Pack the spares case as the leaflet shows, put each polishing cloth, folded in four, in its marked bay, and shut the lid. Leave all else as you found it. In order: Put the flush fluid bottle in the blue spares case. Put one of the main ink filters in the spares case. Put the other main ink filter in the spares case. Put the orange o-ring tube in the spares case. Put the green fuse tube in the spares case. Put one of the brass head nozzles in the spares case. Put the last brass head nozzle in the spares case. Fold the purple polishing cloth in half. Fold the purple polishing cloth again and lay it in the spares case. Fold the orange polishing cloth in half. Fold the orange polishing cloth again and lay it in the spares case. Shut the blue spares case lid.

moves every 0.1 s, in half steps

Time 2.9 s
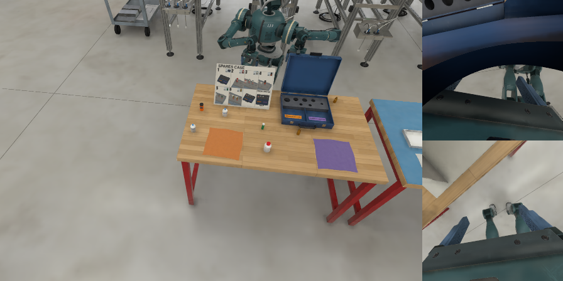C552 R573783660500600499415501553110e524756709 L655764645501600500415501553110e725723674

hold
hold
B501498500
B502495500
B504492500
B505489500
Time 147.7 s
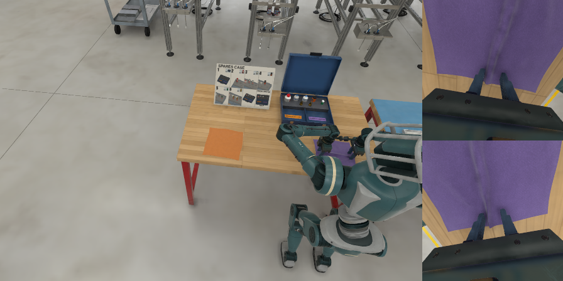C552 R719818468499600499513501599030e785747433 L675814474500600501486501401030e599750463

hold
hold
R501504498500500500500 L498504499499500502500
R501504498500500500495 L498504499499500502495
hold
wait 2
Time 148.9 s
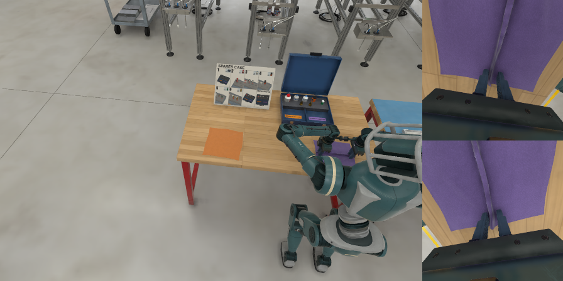C552 R719818468499600499513501599019e785747433 L675814474500600501486501401019e599750463

hold
hold
hold
R500504500498500499495 L498504499500500500495
hold
hold
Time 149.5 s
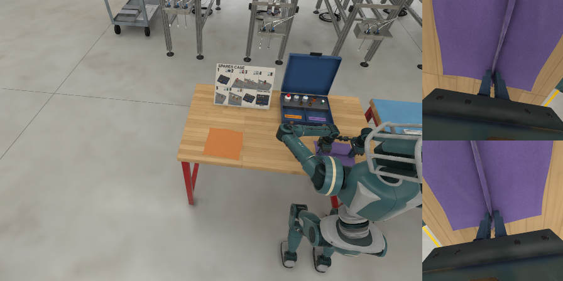C552 R719818468499600499513501599009e785747433 L675814474500600501486501401009e599750463

hold
R500504500500500500497 L500504500499500502497
hold
R501504498500500500505 L501504498498500499505
hold
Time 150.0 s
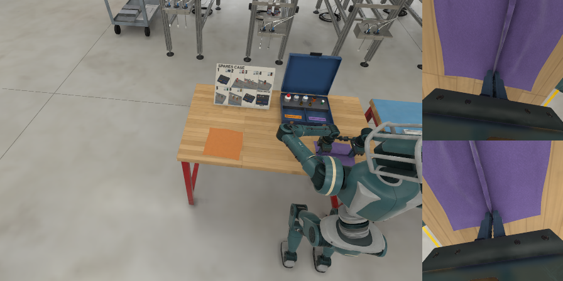C552 R719818468499600499513501599006e785747433 L675814474500600501486501401003e599750463

R501504498500500500497 L498504499500500500497
L500504500500500500497
hold
hold
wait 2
R502494501497500501504 L500494500500500500504
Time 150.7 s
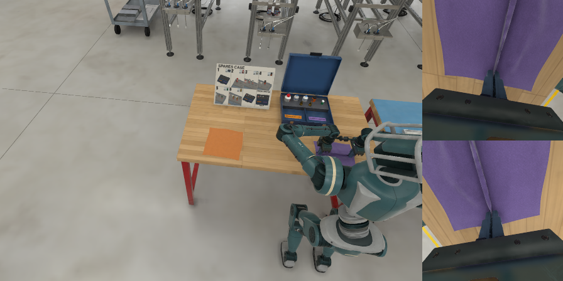C552 R719818468499600499513501599002e785747433 L675814474500600501486501401002e599750463

R502482501 L500482500
R501470503500500500500 L500470500
R502464501 L500464500
R500460500 L500460500
R500460500e503474499 L498458499e500492500
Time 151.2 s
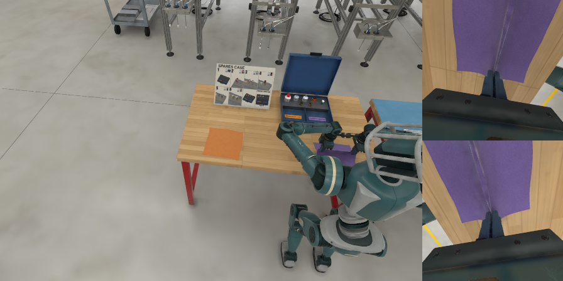C552 R719810468499600499513501599002e786744433 L675805474500600501486501401002e598747463

R500458500 L498458499499500502500e497476501
R501458498500502500500 L499458497
R499458496 L499456497
R498458493 L498458493
R498458489 L497460490
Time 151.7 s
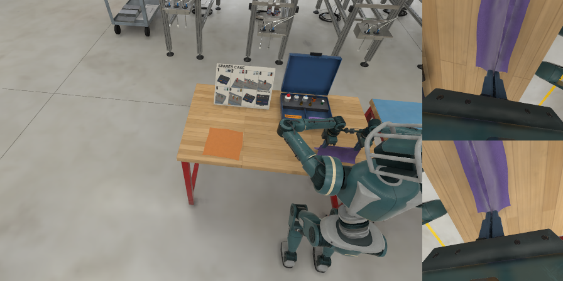C552 R719799467499600499514501599002e786738432 L674795473500600501486500401002e598741463

R498462487 L498462489
R499466485 L498466487
R497470484 L499472485
R498474487 L498476487
R500478489 L498478489
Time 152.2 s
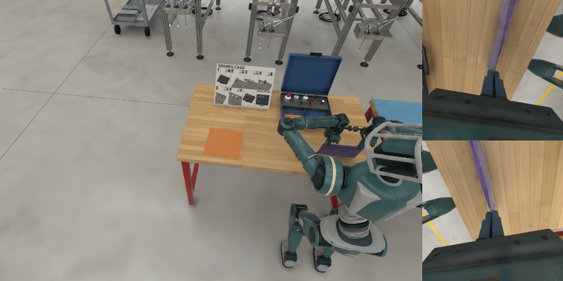C552 R718790463499600499514501599002e787734431 L674786470499600501486501401002e597737463

R499482491 L499482491
R499486491 L498486493
L499492496
hold
hold
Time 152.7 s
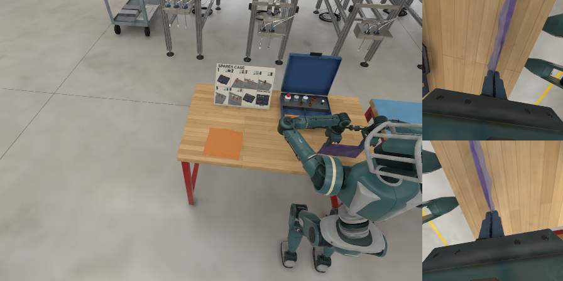C552 R718788462499600499514501599002e788732431 L674783468499600501486500401002e597736462

hold
hold
hold
hold
hold
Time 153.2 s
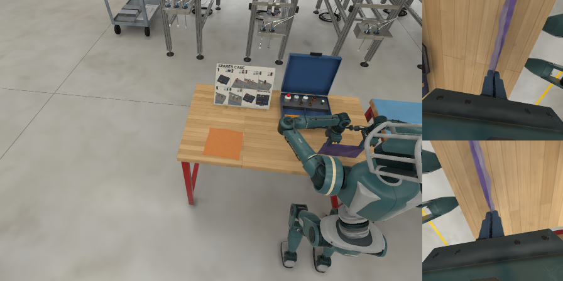C552 R718788462499600499514501599002e788732431 L674783468499600501486500401002e597736462

hold
hold
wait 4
R501510504 L501510504
R502520511 L502520511
R503528516e497506503 L502526518
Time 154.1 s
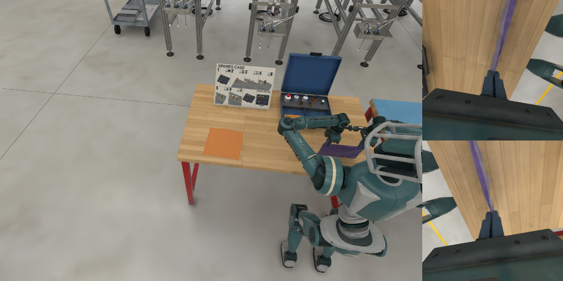C552 R718790463499600499514501599002e787734431 L674786470499600500486500401002e597737463

R502530520 L503530520e504508501
R503530522496500501500 L503532520496502499500
R502530524491500501500 L504528525494502500500
R503528527490500503500 L503528527491500501500
R503528527490500503500 L503528527489500502500
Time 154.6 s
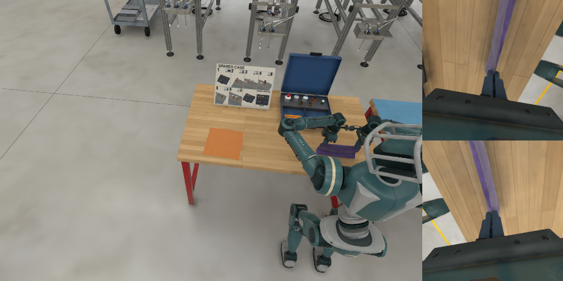C552 R719798469497600493514508599002e785737433 L675794476499600495486495401002e599741463

R504528525489500502500 L503528527489500502500
R504526525489498500500 L503526527489500502500
R506526525489500500500 L503526527491500501500
R505526527489500500500 L504528525491500501500
R503528527490500503500 L503528527489500502500
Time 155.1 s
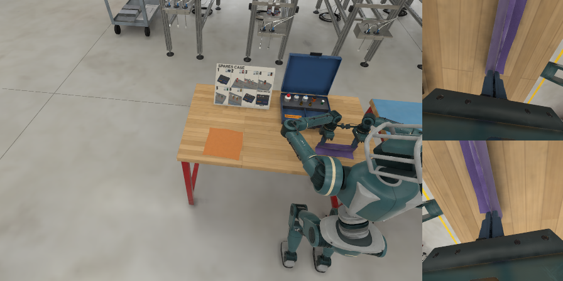C552 R720805475497598483514517598002e780742437 L676801483498599486486485402002e604745465

R503528527490500503500 L503526527489498502500
R503526527491500501500 L505526527491498501500
R501524526489500500500e472508513 L503526527491500501500
R503524527489500500500 L503524529489500502500
R504524529491500501500 L504522529490500503500
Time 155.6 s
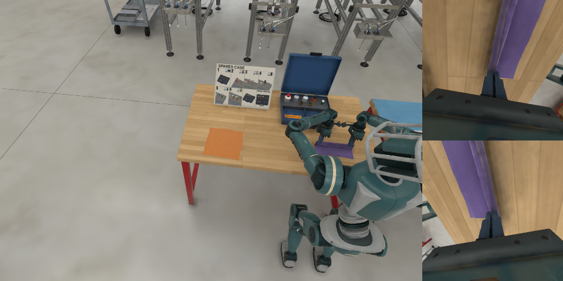C552 R721812483495596473513528595002e773746441 L677808491496597474487474404002e612749466

R504522529491500501500 L504522529491500501500
R504516529493500502500 L503518529494500500500
R503514527493500502500 L503512527494500500500
R504512525496500501500 L504510525495500502500
R503510520496500501500 L503510520496500501500
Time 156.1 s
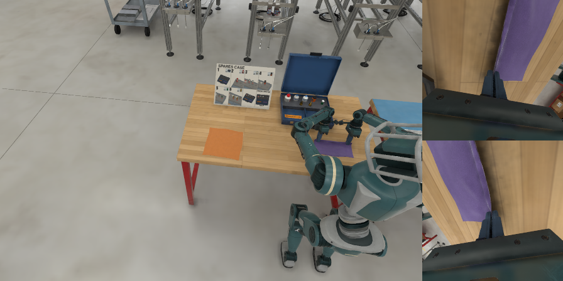C552 R722816490494594467513534593002e763750444 L678813498495595468487468406002e621751467

R501508515 L502508513497500501500
R499504508 L502504507
hold
L500500500
hold
R500498500500500500515 L500500500500500500514
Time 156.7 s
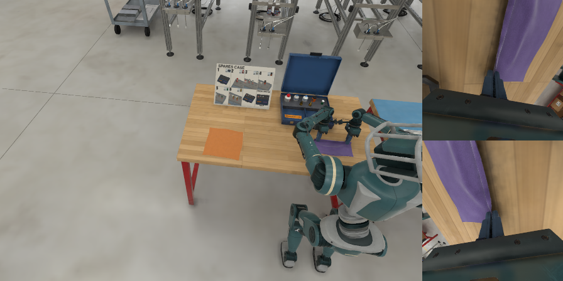C552 R722817491494594466513535593002e760751445 L678813500495594467487467407002e623752467

R501498503503500499508 L499498502503500499508
R501498504507500498512 L501498504507500498511
R501498509513500498500 L501498509513500498500
R504498514518500498517 L502498513518500498516
R505498521522500497500 L503498520523500495500
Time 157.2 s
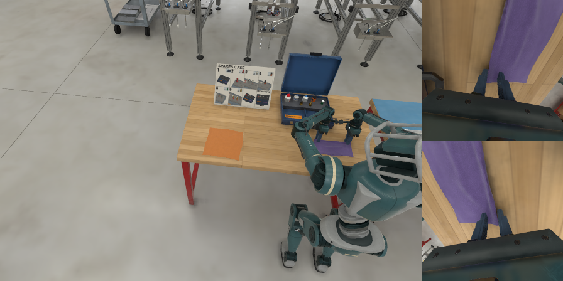C552 R722817494495596474513526596027e764749444 L678813501496597476487475404027e620751467

R503498527525500496509 L503496527525500494509
R504494531523500495500 L504494531523500495500e487484502
R504490531520500497504e506482500 L503490533520500497504
R504482525520500497500 L504482525518500498500
R502472513518502498500 L502474513518500498500
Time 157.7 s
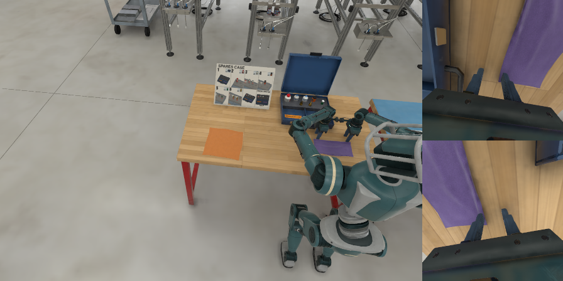C552 R723814501498600494514506599040e767745443 L679810508499600496486496401040e616748467

R499468502511504500500 L499476504511500498500
R498466493504508499503 L494482500
R496458486500514500500 L492484497
R494450481498518499500 L491482495500502500505
R488452481498524499500 L487478495
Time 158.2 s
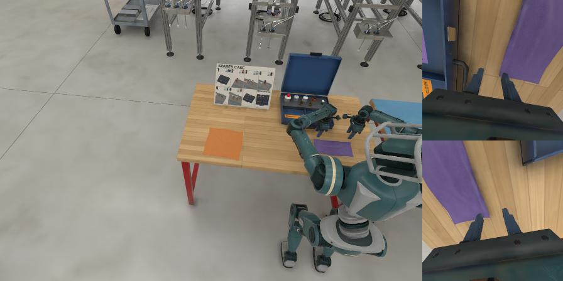C552 R723805500499600499522501598043e771740442 L678805508500600501486501401040e612745467

R481464481500530500500 L485476495
R480478484500532500500 L484472492
R483490488500532500504 L481468489
R484494492500532500500e495490502 L476468485
R484496492500532500500e492490504 L473470480
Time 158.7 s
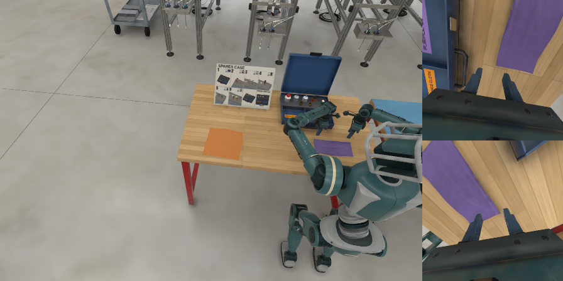C552 R718798496499600500550501586047e771737442 L672797506500600501485501401045e606741466

R480498491500532500497e492494504 L471472475
R481500489498532499500e493500502 L468480472
R480498491500532500500e492496504 L466482469
R479502488500532500500 L466490465
R478500490500532500500 L465486466
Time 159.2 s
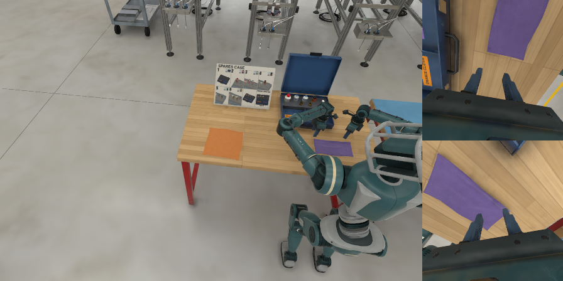C552 R713798494499600500574501568044e769736443 L664791498500600501485501401045e595738462

R481502489500532500500 L466492465
R480498491500534500500 L467492467
R480498491500534500500 L469492468
R478498490500532500500 L471492468
R478500490499532502500 L473492469
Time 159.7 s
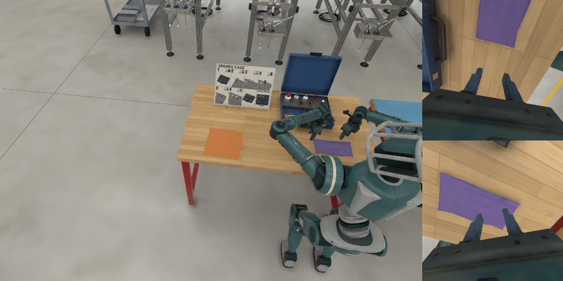C552 R708798491499600500591500542044e767736444 L656789489500600501485501401045e585738457

R480500491499532502500 L474492472
R481500489500532500500e490492503 L475494474
R481500489500532500500e488490504 L478494477
R480500491500532500500 L480494480e480492484
R482500491500530500500 L481496483
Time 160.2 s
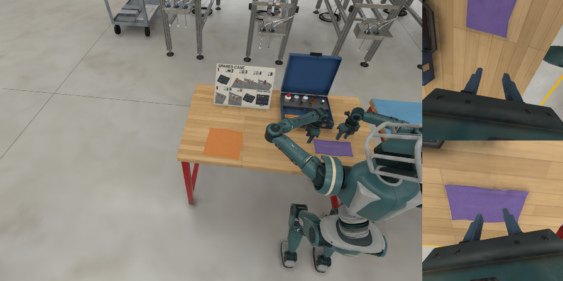C552 R703798488499600500599501513044e764735444 L649787482500600501485501401045e578737452

R484500492500526500500 L483496483
R486500493500524500500 L485496484
R485500495500520500500 L486496485
R487500495500518500500 L488496487
R491500497500514500500 L491498490
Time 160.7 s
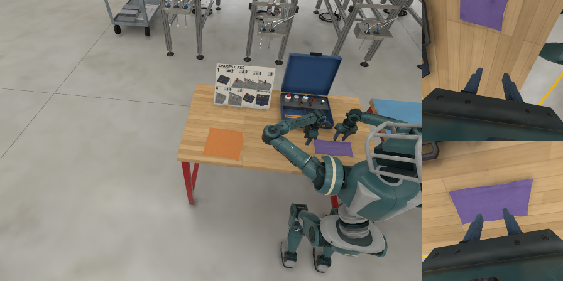C552 R699798487499600501600501492044e762734445 L645786478500600501485501401045e574737448

R495500496500510500500 L492498493
R496500499500508500500 L494498494
R496500499
hold
hold
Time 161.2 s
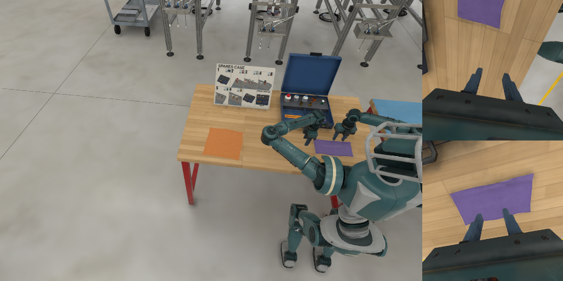C552 R698798486499600501599501486044e761734445 L644786477500600501485501401045e572737447

hold
R501510498500500500504
R501520498
R501532496
R499542496
R498548495500502500500
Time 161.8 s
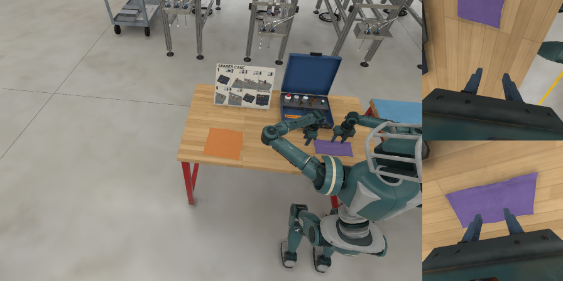C552 R698804485499600501599501486048e761738446 L644786477500600501485501401045e572737447

R497548497
R499546497
R499542497e496514501
R498534499
R498526499
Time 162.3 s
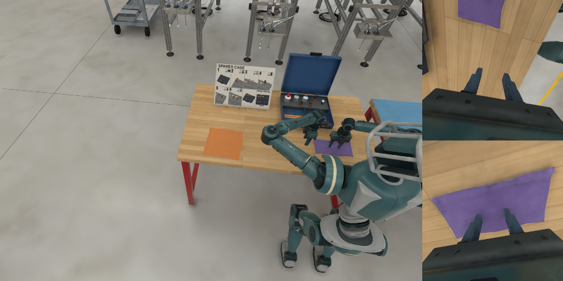C552 R697815485500600501599501485048e760743446 L644786477500600501485501401045e572736447

R500520500
R502512501
R502508501
hold
hold
R500504500500500500495
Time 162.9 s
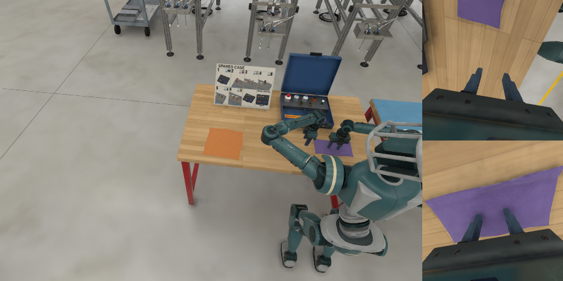C552 R697818485499600501599501485048e760745446 L644786477500600501485501401045e572736447

hold
hold
hold
R501504498500500500496
hold
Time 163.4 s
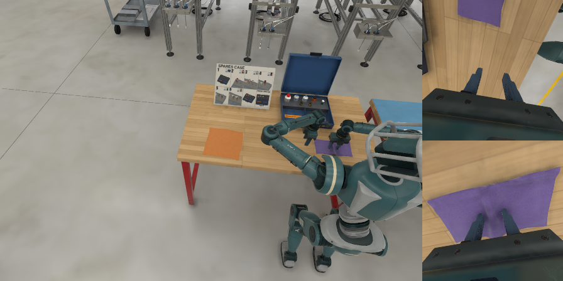C552 R697818485499600501599501485039e760745446 L644786477500600501485501401045e572736447

hold
R500504500498500499495
hold
hold
hold
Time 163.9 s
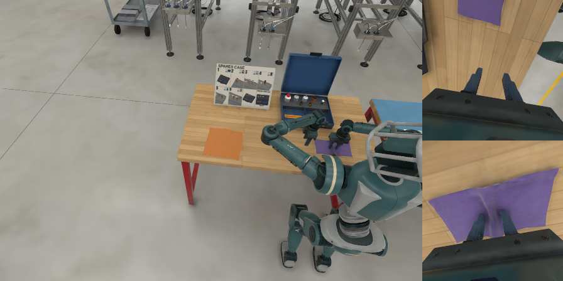C552 R697818485500600501599500485034e760745446 L644786477500600501485501401045e572736447

R501504498500500500495
hold
hold
hold
R503504499500500500494
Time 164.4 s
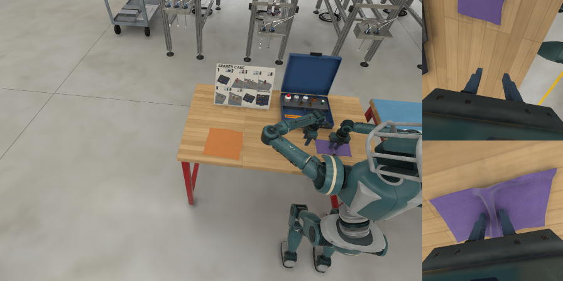C552 R697818485500600501599501485025e760745446 L644786477500600501485501401045e572736447

hold
hold
R500504500
R500504500498500499496
hold
hold
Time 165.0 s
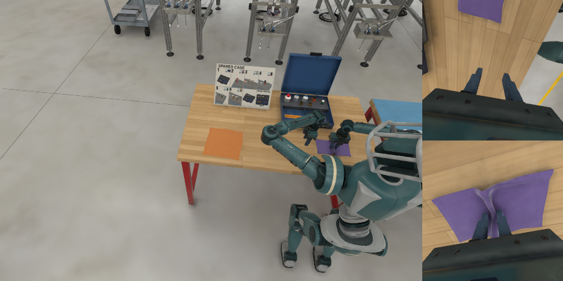C552 R697818485500600501599501485020e760745446 L644786477500600501485501401045e572736447

hold
R501504498500500500494
hold
hold
hold
R502504501500500500496
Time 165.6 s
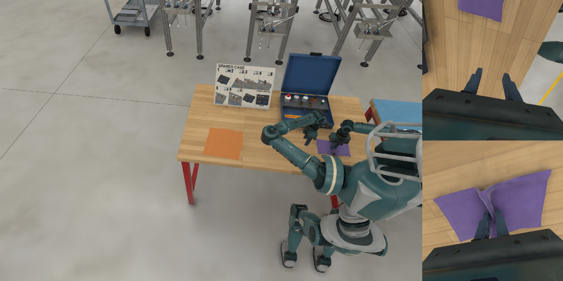C552 R697818485499600501599501485014e760745446 L644786477500600501485501401045e572736447

hold
R503506499498500499497
hold
hold
hold
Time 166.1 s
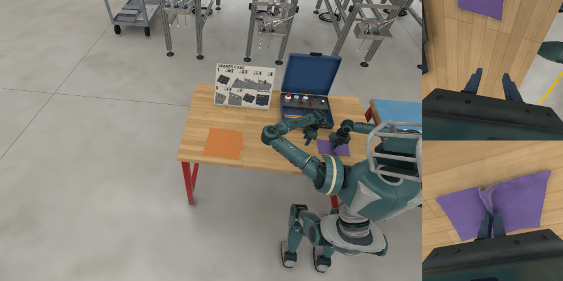C552 R697818485499600501599501485007e760745446 L644786477500600501485501401045e572736447

R503506499500502500497
hold
hold
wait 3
R501496498
R501484498
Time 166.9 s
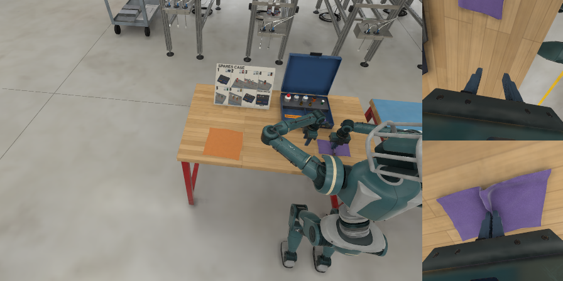C552 R697817485499600501599501485003e760745446 L644786477500600501485501401045e572736447

R500470500
R500460500
R499454502
R499452502
R500450500
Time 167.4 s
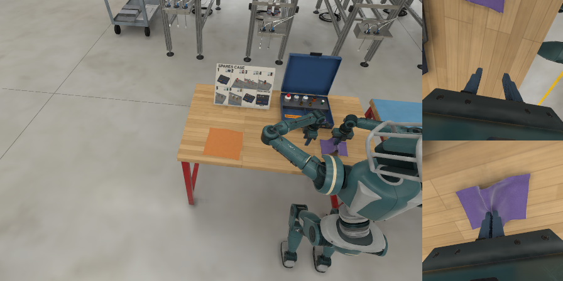C552 R697806485499600501599501485003e761740446 L644786477500600501485501401045e572736447

R502448501
R500450500e501466498
R499450502e498468499
R500450500e498474499
R502448501
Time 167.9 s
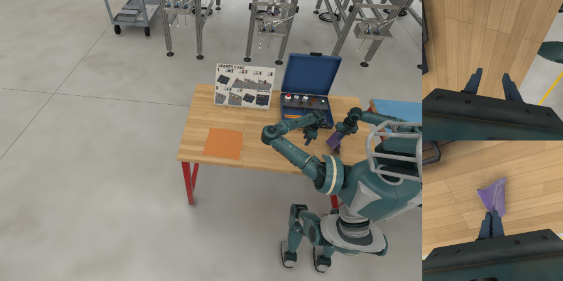C552 R697793485499600501599501484003e762732445 L644786477500600501485501401045e572736447

R502452501
R499454502
R500460500
R500464500
R500468500500498500500
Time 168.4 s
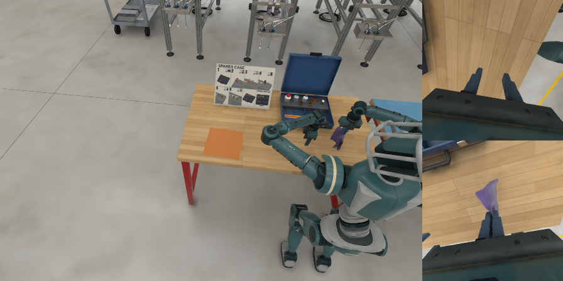C552 R698782485499600501599501484003e762727445 L644786477500600501485501401045e572736447

R500472500
R500478500
R500482500
hold
hold
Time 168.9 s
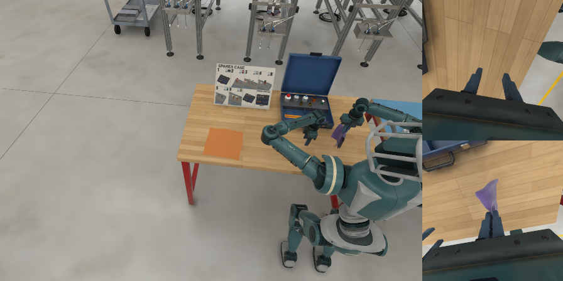C552 R698777485499600501599501485003e761725444 L644786477500600501485501401045e572736447

hold
hold
hold
hold
hold
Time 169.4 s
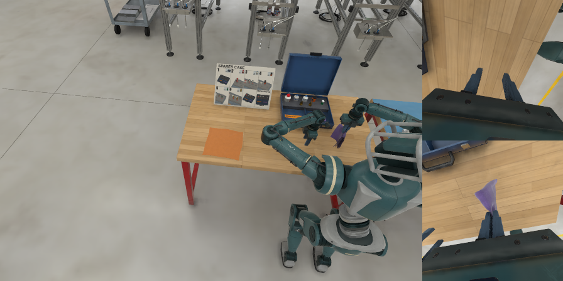C552 R698777485499600501599501485003e761725444 L644786477500600501485501401045e572736447

hold
hold
hold
hold
hold
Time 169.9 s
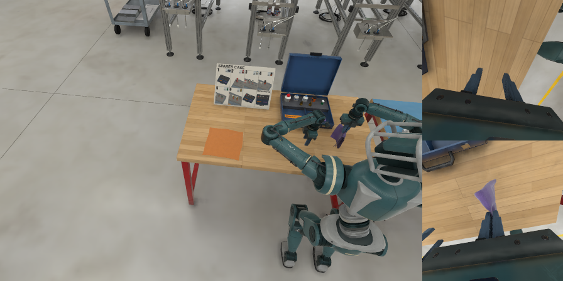C552 R698777485499600501599501485003e761725444 L644786477500600501485501401045e572736447

hold
hold
hold
hold
hold
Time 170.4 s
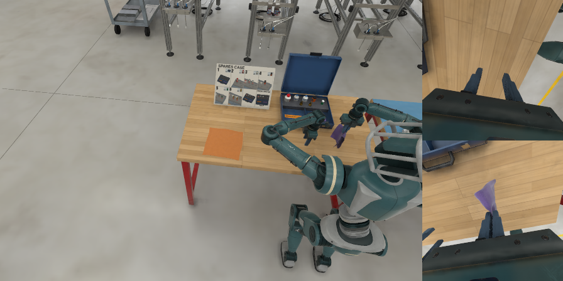C552 R698777485499600501599501485003e761725444 L644786477500600501485501401045e572736447

hold
R504500499500502500500 B500500501
R507500498 B501501503
R511500498500502500500 B501502505
R514500496 B501503506
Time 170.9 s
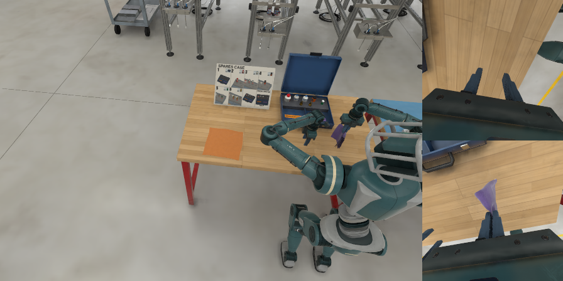C552 R698777485499600501599501485003e762725445 L643786477500600501486501401045e572736446

R517500493500502500500 B501503507
R520498492500504500500e518492492 B501503508
R524500494500504500500 B502504510
R527500490498504499500 B502505512
R529500491498506499500 B502505513
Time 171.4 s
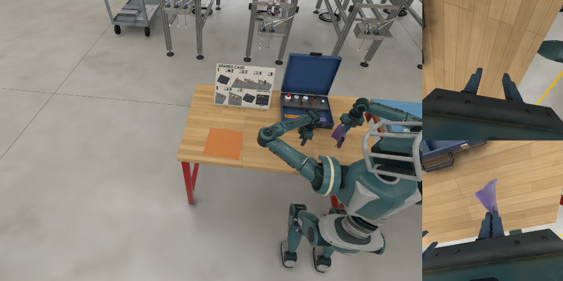C552 R698777485499600500599501485003e763724447 L637786477500600501490501401045e567736444

R532500488500506500500 B502505514
R536498487500506500500 B503506515
R538498488500506500500 B503506516
R538500488500508500500 B503507518
R543500486500508500500 B503507519
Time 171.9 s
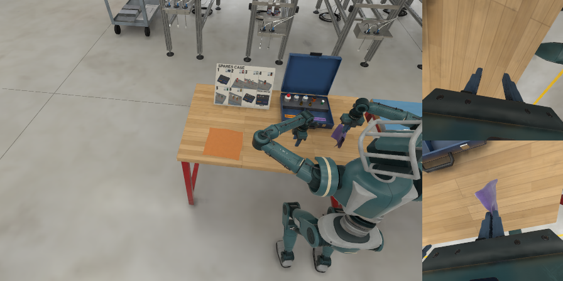C552 R698777485499600501599501485003e765725450 L627786476500600501496501400045e560736439

R546500484500508500500 B503508520
R547500483498508499500 B503508520
R548500483498508499500e543496475 B504508521
R550500484500508500500 B504509522
R553500483500510500500 B504509523
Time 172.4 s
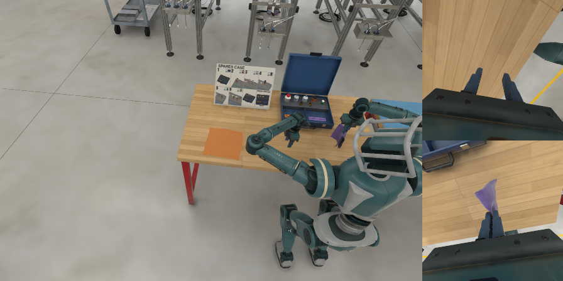C552 R698777485499600501599501485003e766725453 L615786474500600501504501400045e551736432

R554500481500510500500 B504509523
R555500481500508500500 B504509524
R555500481500508500500 B504510525
R556500480498510499500 B504510525
R556500480498510499500 B504510525
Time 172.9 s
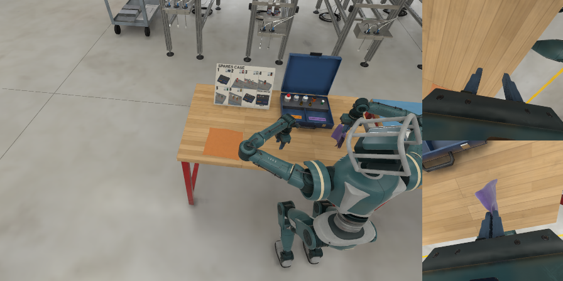C552 R698777485499600500599501485003e767726455 L601786470500600501513501401045e541736423

R558500480500510500500 B504510525
R558500480501510498500e546500459 B504510525
R558500480501510498500 B504510525
R557500482498510499500 B504510525
R557500482498510499500 B504509525
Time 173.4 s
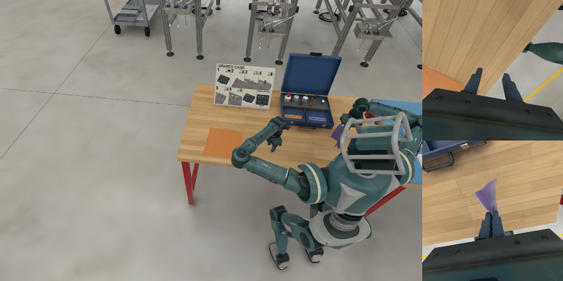C552 R698777485499600500599501485003e767728456 L587786465500600501522501402045e532736413

R555500481500510500500 B504509524
R556500480500510500500 B504509524
R554500481500510500500 B504510524
R551498482500508500500 B504509524
R551498482500508500500 B504509522
